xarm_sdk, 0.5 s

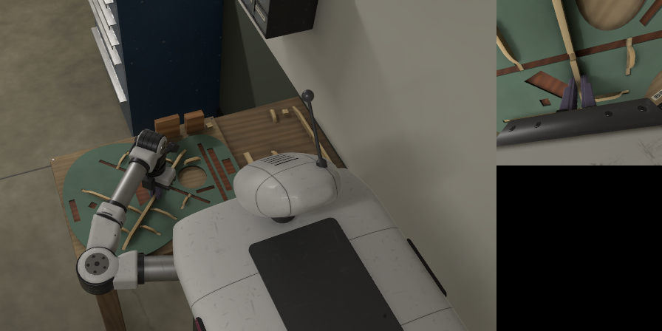R 617 131 19, 0 0 -100, -71 -70 0, 9. Base. Camera -342 364 1404, 54 -30 -78, -40 -91 7
arm.set_servo_cartesian([617.2, 130.7, 18.7, 180.0, 0.0, -45.4])
arm.set_gripper_position(67)
base.move(0.0, 0.0, 0.0)

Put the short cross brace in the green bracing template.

arm.set_servo_cartesian([617.2, 130.7, 25.7, 180.0, 0.0, -45.4])
arm.set_gripper_position(168)
